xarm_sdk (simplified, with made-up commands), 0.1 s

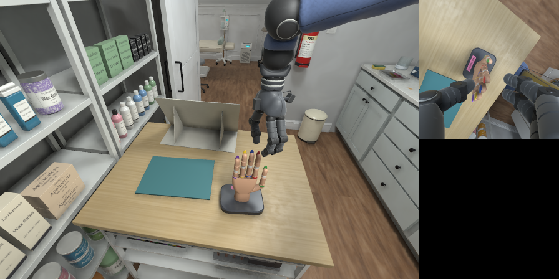R 615 -190 1178, -13 0 -99, -94 -30 13, 50, tips 0 -37 177, 15 35 178, -15 36 178. Camera 143 -8 1568, 79 -2 -61, -3 -100 0
arm.set_servo_cartesian([615.1, -189.7, 1177.9, 172.7, 2.5, -72.6])
arm.set_gripper_position(278)
arm.move_thumb(0.0, -36.9, 176.8)
arm.move_index(15.2, 35.1, 178.4)
arm.move_middle(-15.2, 35.5, 177.9)

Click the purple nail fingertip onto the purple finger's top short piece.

arm.set_servo_cartesian([615.0, -189.8, 1169.8, 172.7, 2.5, -72.6])
arm.set_gripper_position(276)
arm.move_thumb(0.0, -37.0, 176.8)
arm.move_index(15.2, 35.3, 178.4)
arm.move_middle(-15.2, 35.6, 177.9)
